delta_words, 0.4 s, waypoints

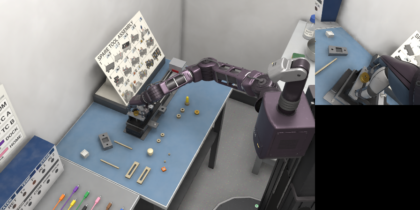R -123 1408 1183, -2 100 1, -88 -3 47, 41, tips 13 3 105, 13 75 106, 5 37 60, -8 33 53, -19 34 46. Base. Camera 2391, -1 75 66, 100 2 0

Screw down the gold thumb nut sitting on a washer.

R right 24 up 2 near 10 cw 1 tipright 1 close 1t500499500i500501500m500499503r500500503l501500502 B500500500
